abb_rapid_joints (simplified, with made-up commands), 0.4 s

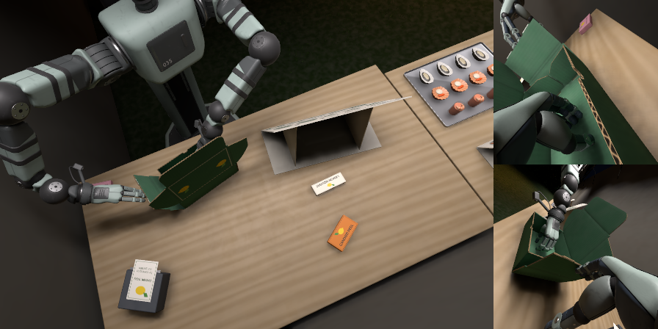R joints 144 40 -51 103 -69 -33 -75, 375 -394 912, 10 27 -96, 62 74 27, 81, tips 12 -11 103, 15 85 105, 3 90 105, -11 90 102. L joints 95 -1 64 93 27 5 -77, 395 -159 796, 0 0 -100, -17 99 0, 28, tips 13 -18 105, 18 -59 105, 4 -59 105, -11 -59 102. Torso joints 683. Base. Camera 818 -199 1732, -32 18 -93, 63 78 -6
T_ROB_R: MoveAbsJ [144.0,40.5,-51.2,103.2,-68.5,-32.8,-75.3], v10, fine, tool0;
T_ROB_R: g_MoveTo 80.6;
T_ROB_R: Set_thumb [12.3,-10.7,103.0];
T_ROB_R: Set_index [15.3,85.5,105.3];
T_ROB_R: Set_middle [3.1,89.5,105.2];
T_ROB_R: Set_ring [-10.6,90.1,102.0];
T_ROB_L: MoveAbsJ [95.1,-0.6,63.6,93.3,27.2,5.2,-77.2], v10, fine, tool0;
T_ROB_L: g_MoveTo 28.3;
T_ROB_L: Set_thumb [12.7,-18.0,105.3];
T_ROB_L: Set_index [17.5,-59.3,105.3];
T_ROB_L: Set_middle [3.5,-58.6,105.1];
T_ROB_L: Set_ring [-10.5,-59.0,102.3];
Set_torso [683.4];
Set_base [0.0,0.0,0.0];

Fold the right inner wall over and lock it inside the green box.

T_ROB_R: MoveAbsJ [142.4,43.8,-43.4,99.7,-68.0,-39.9,-80.2], v80, fine, tool0;
T_ROB_R: Set_thumb [12.3,-11.0,103.6];
T_ROB_R: Set_index [19.3,92.2,103.4];
T_ROB_R: Set_middle [3.2,89.7,105.2];
T_ROB_R: Set_ring [-10.5,89.9,102.0];
T_ROB_L: MoveAbsJ [94.4,-0.4,63.2,93.1,26.6,5.4,-77.8], v10, fine, tool0;
T_ROB_L: g_MoveTo 24.4;
T_ROB_L: Set_thumb [13.3,-22.2,104.0];
T_ROB_L: Set_index [18.1,-58.9,105.6];
T_ROB_L: Set_middle [3.6,-58.6,105.1];
T_ROB_L: Set_ring [-10.5,-59.1,102.3];
Set_torso [684.5];
